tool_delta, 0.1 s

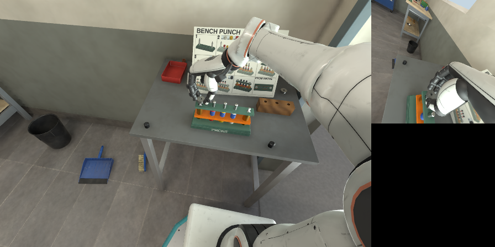R 60 454 495, 0 100 1, -73 -1 69, 23, tips 21 43 176, 33 87 178, 8 87 178, -14 61 79, -31 59 72. Base. Camera 597, 0 78 63, 100 0 0

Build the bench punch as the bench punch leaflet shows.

R500500502500500500485t501511497i500495499m500494498r500500500l501499500 B500500500
